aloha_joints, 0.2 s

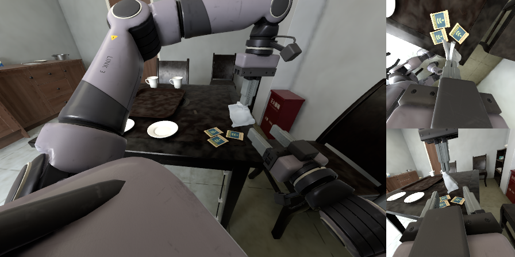R joints 54 7 -64 104 -163 26 -144, 439 179 878, 42 90 9, 91 -42 0, 60. L joints -43 145 56 77 127 -98 92, 474 271 933, -2 2 -100, 86 -50 -3, 2. Torso joints 137. Camera 113 70 1081, 52 66 -55, 79 -62 0
[-0.742, 2.537, 0.982, 1.339, 2.212, -1.714, 1.613, 0.02, 0.939, 0.120, -1.118, 1.821, -2.851, 0.445, -2.521, 0.63, 0.137]

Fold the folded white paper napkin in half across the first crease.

[-0.717, 2.388, 0.984, 1.420, 2.154, -1.645, 1.468, 0.02, 0.939, 0.120, -1.118, 1.821, -2.850, 0.445, -2.521, 0.63, 0.137]
